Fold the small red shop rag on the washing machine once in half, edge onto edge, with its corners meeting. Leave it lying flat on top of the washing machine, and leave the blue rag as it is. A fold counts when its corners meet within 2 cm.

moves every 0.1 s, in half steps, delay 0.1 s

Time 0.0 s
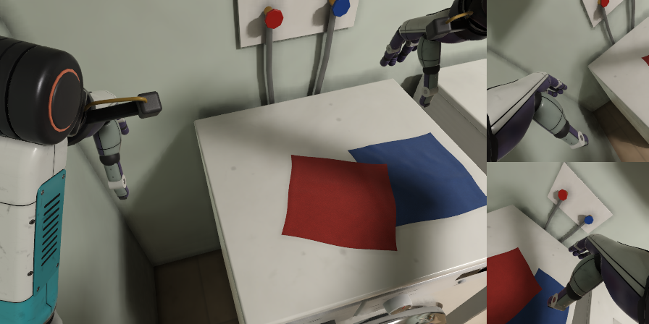C549 R565588369500600500474500597093t515490622i521603619m504605623r487605619l472601598e637580315 L454584325500600500526500403093t515510622i521397619m504395623r487394619l472398598e441601256

hold
R501502498t500504500i500497501m500496500r500496500l500498501 L504502501t500496500i500503501m500504500r500504500l500502501
R501506496t500507500i500494502m500493500r500493500l500495503 L510504503500502500500t500493500i500506502m500507500r500507500l500505503e497498497
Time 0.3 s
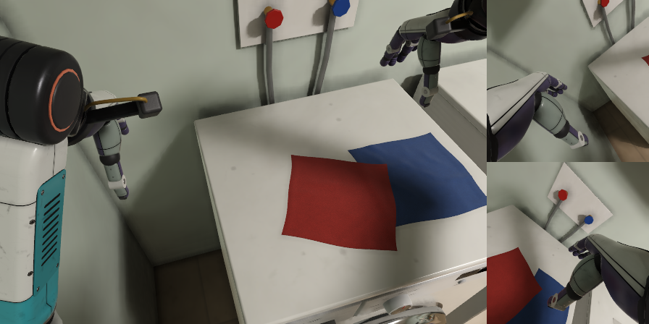C549 R565588368500600500474500597093t515491622i521603619m504604623r487605620l472601599e638580315 L454584325500600500526500403093t515509622i521397619m504396623r487395620l472399599e441601256

R502512492500502500500t500510500i500491503m500490500r500490500l500493504 L521512508500506500500t500490500i500509503m500510500r500510500l500507504e494496492
R501520488500504500500t500511500i500490503m500489500r500490500l500494503 L532520513500508500500t500489500i500510503m500511500r500511500l500506503e494496492
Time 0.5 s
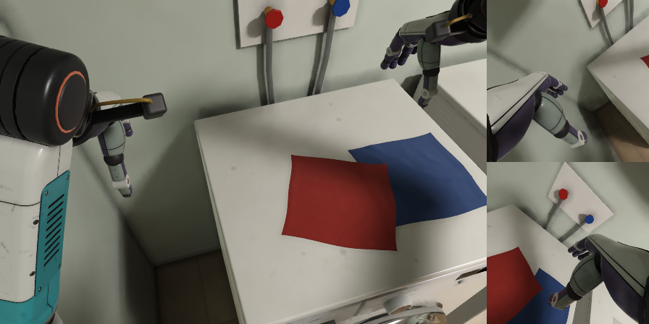C549 R565590368500600500475500597086t515497622i521598621m504598623r488598620l472597601e638581314 L457585326500600500524500403086t515503622i521402621m504402623r488401620l472403601e441600255

R502530484500506500500t500511500i500489502m500489500r500489500l501493503 L544528520500510500500t500489500i500511502m500511500r500511500l501507503e492494492
R503540480500506500500t500511500i500489501m500489500r500489500l501492503 L557536527500512500500t500489500i500511501m500511500r500511500l501508503e490486491
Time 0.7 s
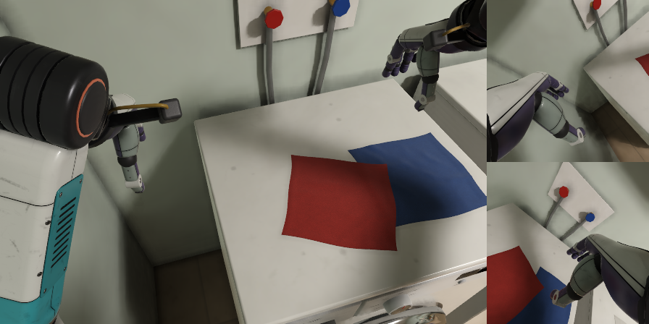C549 R565593366500600500477500597073t515504622i521591622m504591623r488592620l472593603e639583314 L461589328500600500520500402073t515496622i521409622m504409623r488408620l472407603e440600254

R504546478500508500500t500510500i500489501m500489500r500489500l501491503 L568544531500514500500t500490500i500511501m500511500r500511500l501509503e495488497
R505552474500508500500t500507500i500490500m500489500r500489500l500490503 L574548532502516499500t500493500i500510500m500511500r500511500l500510503e510506511
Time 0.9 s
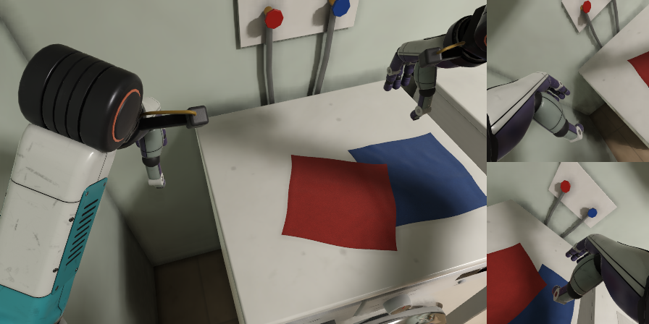C549 R565598364500600500480500598059t515510622i521584623m504585623r488585620l473588605e641585313 L469594332499600499515499401059t515490622i521416623m504415623r488415620l472412605e439598254

R505556474500508500500t500506500i500489500m500489500r500489500l500490502 L578552535502518499500t500494500i500511500m500511500r500511500l500509502
R504556476500508500500t500505500i500490500m500493500r500493500l500491502 L578554535500518500500t500495500i500510500m500507500r500506500l500509502
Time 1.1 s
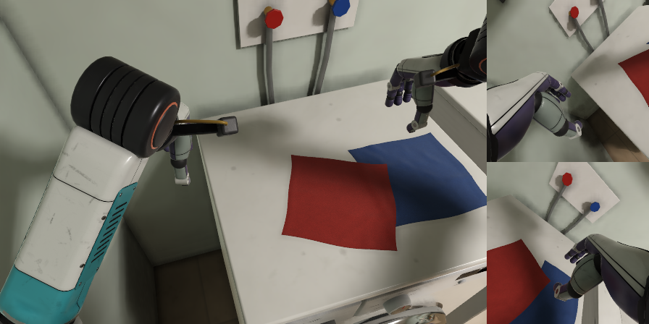C549 R566605361500600500483500599049t515514622i521578623m504578623r488578620l472581606e643588312 L477599336500600500508500400049t515486622i521422623m504422623r488422620l472419606e442600257

R502554476500508500500t500506500i500496500m500495500r500495500l500492501 L578556535500518500500t500494500i500504500m500505500r500505500l500508501
R502554476500510500500t500507500i500497500m500496500r500496500 L576554535501518498500t500493500i500503500m500504500r500504500l500502500
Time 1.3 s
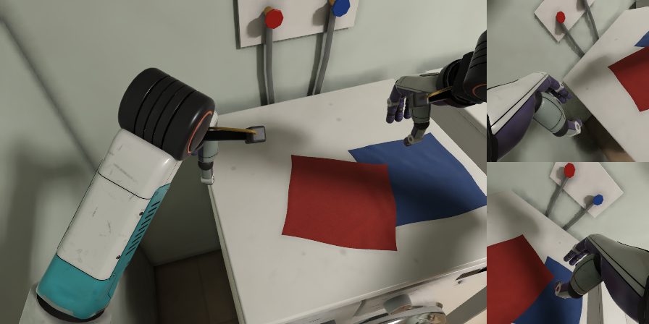C549 R566611358500600501486499599041t515517622i521572623m504574623r488574620l472576607e644591310 L486606340499600500501500400041t515483622i521428623m504426623r488425620l472424607e446604260

R504556476498510499500t500497500i500498500m500499500 L576556535501518498500t500503500i500502500m500501500l500503500
R504556478498508499500t501509498i500491499m500495499 L574558534502516501500t501491498i500509499m500505499
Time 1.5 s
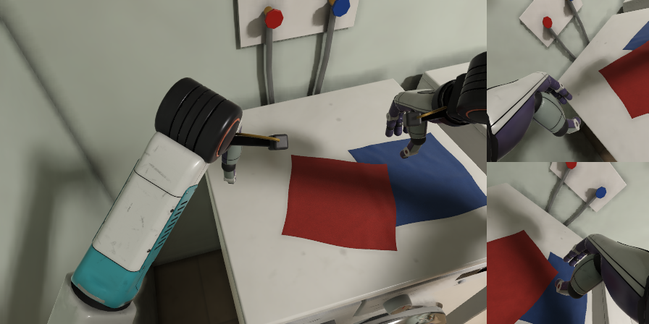C549 R567617356500600500490500600037t515520622i521572623m504572623r488572620l472573607e645595309 L494612344500600499494499400037t515480622i521428623m504428623r488428620l472425607e450607264

R502556478500508500500t500501500i500499500m500499500 L574560532502516501500t500499500i500501500m500501500
R501558480500508500500t500503500 L572560532500518500500t500497500
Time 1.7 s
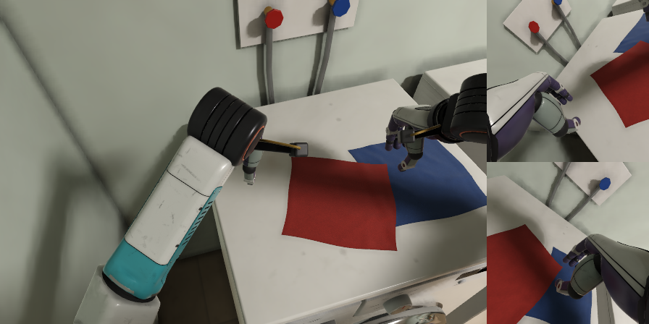C549 R567623353500600500493500600030t516523622i521567623m504570623r488571620l472573607e646598308 L503619348500600500488500401030t516477621i521433623m504430623r488428620l472426607e455610267

R503558482500508500500t501512497i500496499m500497499 L568560531500518500500t500488497i500504499m500503499e546536521
R502556484500508500500t500502500i500502500m500501500e506520491 L565562530502516499500t499498500i500498500m500499500l500501500
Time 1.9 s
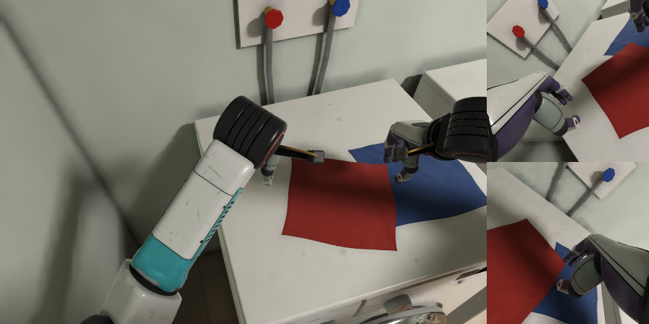C549 R567630352500600500496500600030t516524622i521569623m504570623r488571620l472573607e647601307 L510626351499600499481499402030t515476622i521431623m504430623r488429620l472427607e460614269

R502550486500508500500m500501500 L557562526502516499500
R503544488500506500500 L546556521500514500500
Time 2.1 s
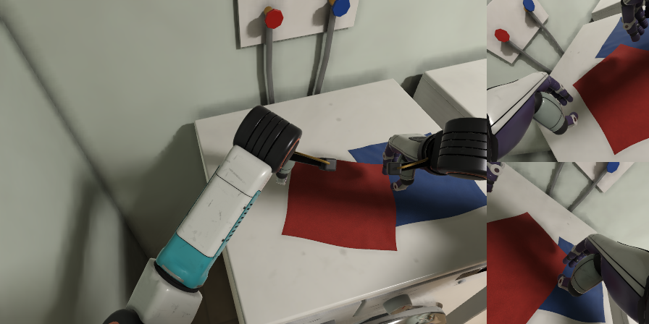C549 R567636350500600500499500600028t516527621i521569623m504570623r488571620l472573607e647603306 L517633354500600500475500403028t515473621i521431623m504430623r488429620l472427607e464618271

R502536492500506500500 L536548514500510500500l501501500
R501528496 L523542508502508501500
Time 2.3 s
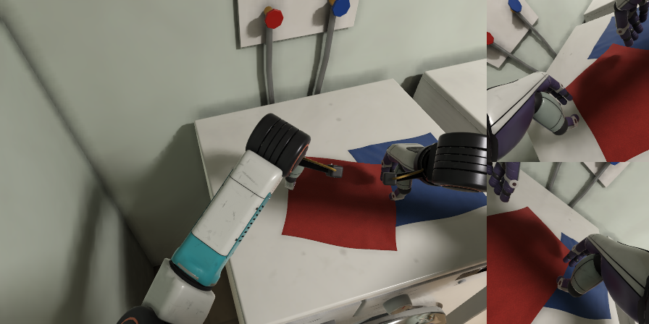C549 R568640349500600500502500600031t515525622i521571623m504571623r488571620l472573607e648605305 L521639356500600499471499404031t515475622i521429623m504429623r488429620l472428607e467619272

R499520496500502500500 L511532505502506499500
R499514496500502500500 L504518501501504498500
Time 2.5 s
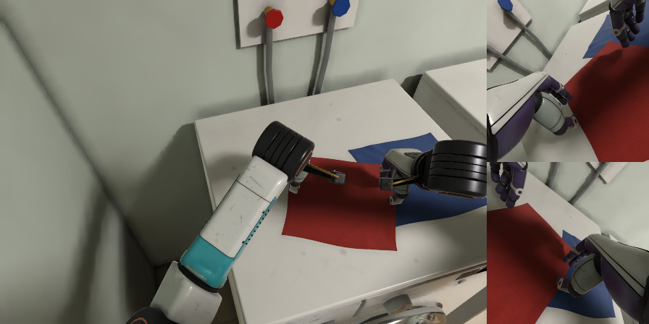C549 R567643349500600500502500600031t515525622i521571623m504571623r488571620l472573607e647606305 L522643357500600500468500405032t515476622i521429623m504429623r488429620l473428607e468621271

R500506500 L502510501
R502502501 L502504499
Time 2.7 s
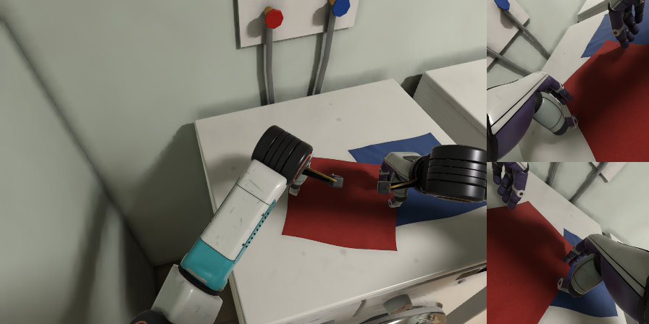C549 R567644349500600500503500600031t515525622i521571623m504571623r488571620l472573607e647607305 L523644357500600500468500405032t515476622i521429623m504429623r488429620l473428607e469622271

hold
hold
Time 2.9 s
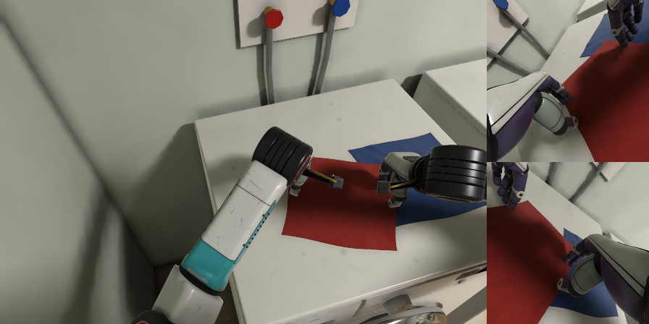C549 R567644349500600500503500600031t515525622i521571623m504571623r488571620l472573607e647607305 L523644357500600500467500405032t515476622i521429623m504429623r488429620l473428607e469622271

hold
R498498499
L498498499
hold
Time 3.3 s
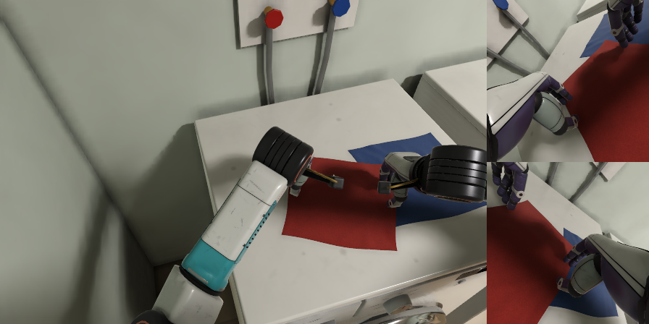C549 R567644349500600500503500600031t515525622i521571623m504571623r488571620l472573607e647607305 L523644357500600500468500405032t515476622i521429623m504429623r488429620l473428607e469622271

hold
hold
L501506498
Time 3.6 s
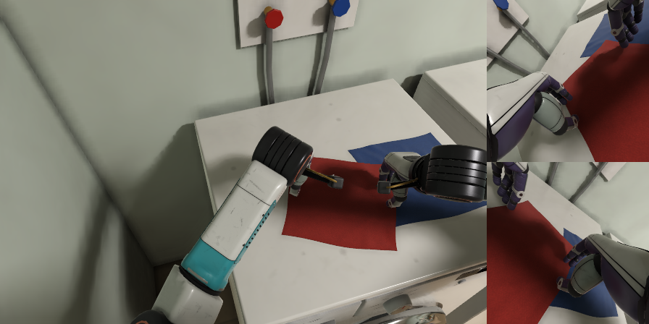C549 R567644349500600500503500600031t515525622i521571623m504571623r488571620l472573607e647607305 L523644357500600500468500405032t515476622i521429623m504429623r488429620l473428607e469622271

L501520498
L501528498
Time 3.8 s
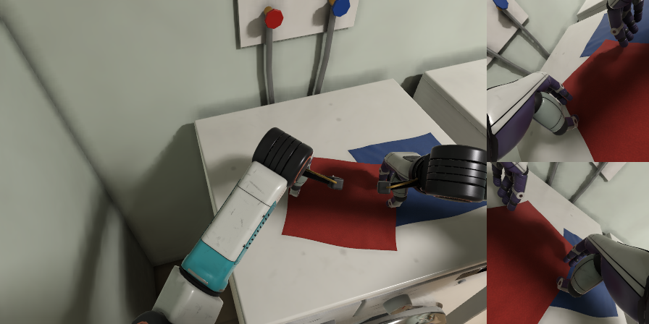C549 R567644349500600500503500600031t515525622i521571623m504571623r488571620l472573607e647607305 L523646357500600500468500405032t515476622i521429623m504429623r488429620l473428607e469623270

L498528499
L498522499
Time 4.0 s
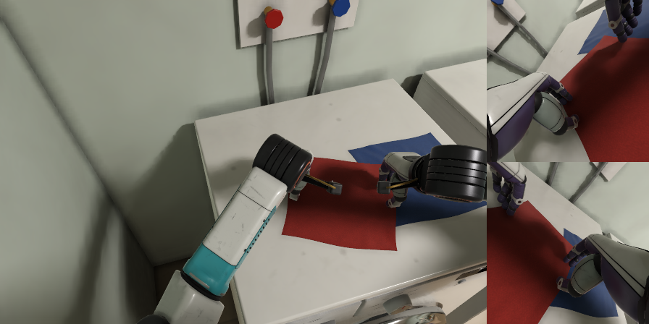C549 R567644349500600500503500600031t515525622i521571623m504571623r488571620l472573607e647607305 L523649357501600500468500405032t515476622i521429623m504429623r488429620l473428607e469624270

L499518498
hold
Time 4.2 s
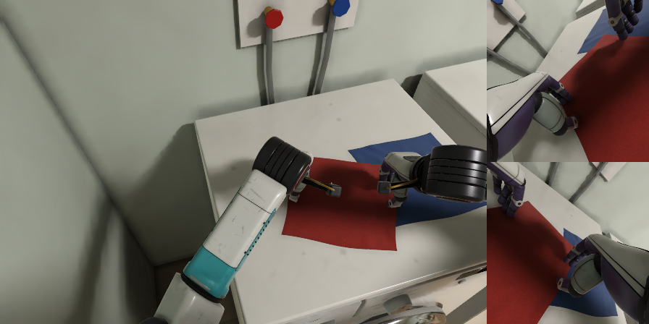C549 R567644349500600500503500600031t515525622i521571623m504571623r488571620l472573607e647607305 L523649357500600500468501405032t515476621i521429623m504429623r488429620l473428607e469624269

L499514498
L499512498t501500501
L498510499
L500508500
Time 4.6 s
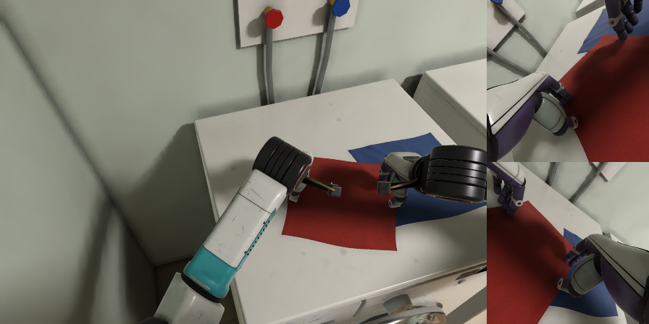C549 R567644349500600500503500600031t515525622i521571623m504571623r488571620l472573607e647607305 L523649357500600500468500405032t515476622i521429623m504429623r488429620l473428607e469624270

L501508498
hold
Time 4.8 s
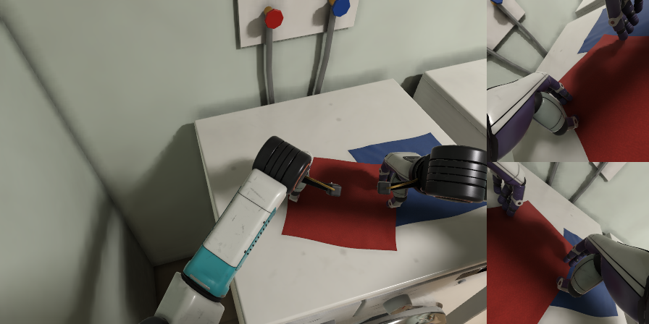C549 R567644349500600500503500600031t515525622i521571623m504571623r488571620l472573607e647607305 L523649357500600500468500405032t515476622i521429623m504429623r488429620l473428607e469624270

hold
Lm499500501
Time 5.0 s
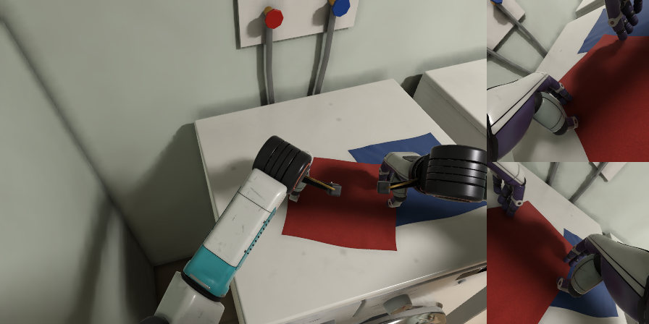C549 R567644349500600500503500600031t515525622i521571623m504571623r488571620l472573607e647607305 L523649357500600500468500405032t515476622i521429623m504429623r488429620l473428607e469624270

L499508498
Lr500501500l499501500
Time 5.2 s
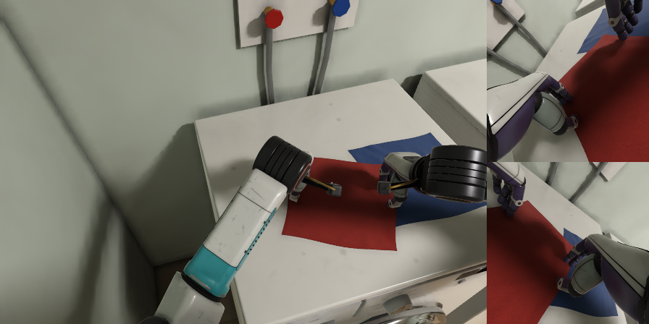C549 R568644348500600500503500600031t515525622i521571623m504571623r488571620l472573607e647607304 L523649357500600500467500405031t514475622i521429623m504429623r488429620l473428607e469624269

R499500502 L498508499t501497500i500503500m500503500r500505500l499506500
R499500502 Lt501495500i500504500m501506500r500506500l500507500
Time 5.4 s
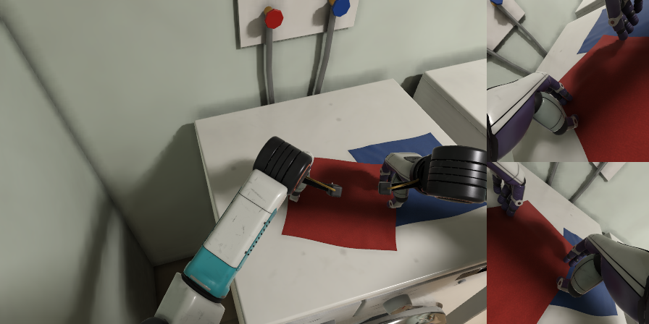C549 R568644349500600500503500600031t515525622i521571623m504571623r488571620l472573607e647607304 L523649357500600500467500405031t514475622i521429623m503430623r488429620l473429607e469624269

Li500504500r500506500l500506500
Lt500495500i500505500m500505500r500506500l500505500
